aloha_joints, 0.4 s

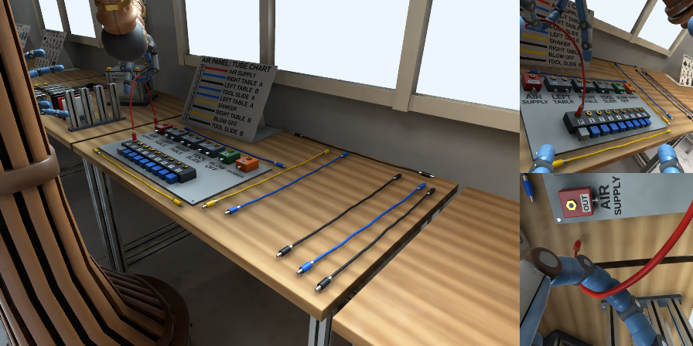R joints -49 23 -10 86 7 -105 -71, 423 289 211, -1 8 -100, -65 75 6, 0, tips 0 -7 163, 132 0 169, 0 7 163, -132 0 169. L joints 13 -56 33 98 126 -90 33, 123 298 244, 84 -55 2, -19 -26 95, 195, tips 0 110 179, 110 0 179, 0 -109 179, -109 0 179. Torso joints 622. Camera -220 -1006 505, 63 64 -44, 72 -70 0
[0.229, -0.974, 0.574, 1.709, 2.196, -1.566, 0.584, 1.00, 0.000, 0.110, 0.179, 0.110, 0.000, 0.179, 0.000, -0.109, 0.179, -0.109, 0.000, 0.179, -0.847, 0.394, -0.173, 1.504, 0.118, -1.829, -1.240, 0.00, 0.000, -0.007, 0.163, 0.132, 0.000, 0.169, 0.000, 0.007, 0.163, -0.132, 0.000, 0.169, 0.622]

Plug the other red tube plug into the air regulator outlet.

[0.229, -0.973, 0.574, 1.709, 2.196, -1.566, 0.584, 1.00, 0.000, 0.110, 0.179, 0.110, 0.000, 0.179, 0.000, -0.110, 0.179, -0.110, 0.000, 0.179, -0.847, 0.382, -0.175, 1.522, 0.118, -1.841, -1.237, 0.00, 0.000, -0.005, 0.162, 0.131, 0.000, 0.169, 0.000, 0.003, 0.160, -0.132, 0.000, 0.169, 0.622]
